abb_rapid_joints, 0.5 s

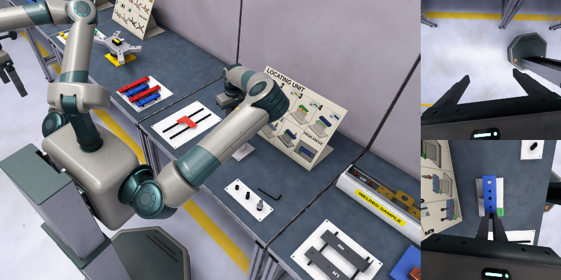R joints 125 21 -129 96 -57 66 167, 616 -120 126, 0 0 -100, -94 35 0, 11. L joints 128 20 49 122 47 90 25, 78 571 315, 0 0 -100, 0 -100 0, 128. Torso joints 630. Base. Camera -199 -664 1069, 53 43 -73, 63 -78 0
T_ROB_R: MoveAbsJ [124.9,21.1,-128.6,96.3,-57.4,65.9,167.4], vmax, fine, tool0;
T_ROB_R: g_MoveTo 10.8;
T_ROB_L: MoveAbsJ [128.0,19.6,48.7,121.9,46.8,90.3,25.1], vmax, fine, tool0;
T_ROB_L: g_MoveTo 128.0;
Set_torso [629.8];
Set_base [0.0,0.0,0.0];

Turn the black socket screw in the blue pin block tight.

T_ROB_R: MoveAbsJ [125.0,21.2,-128.5,96.4,-57.5,65.8,167.1], vmax, fine, tool0;
T_ROB_R: g_MoveTo 24.7;
Set_base [0.1,0.0,0.0];
